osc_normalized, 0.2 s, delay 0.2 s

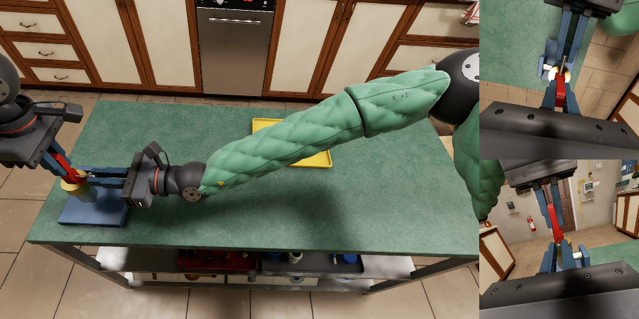R 592 446 154, 8 100 0, 100 -8 0, 11. L 596 500 193, 0 0 -100, -100 8 0, 13. Camera 301 181 619, 58 -7 -81, -5 -100 5

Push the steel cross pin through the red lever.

[0.000, 0.021, 0.000, 0.000, 0.000, 0.000, 1.00, 0.000, 0.000, 0.000, 0.000, 0.000, 0.000, 1.00]
